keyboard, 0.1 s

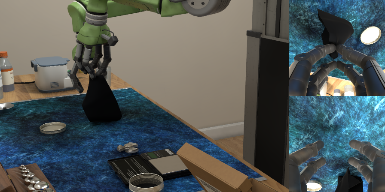R -189 376 1422, 6 98 -17, 99 -5 9, 44, tips 18 -30 147, 18 30 146, -18 30 146, -18 -30 146. L -161 284 1259, -16 97 18, -73 0 -68, 0, tips 18 5 147, 18 -10 147, -18 -5 147, -18 5 147. Camera 439, -1 28 96, 100 2 0

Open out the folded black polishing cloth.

R> d1 f3 s1 L> s3 q4
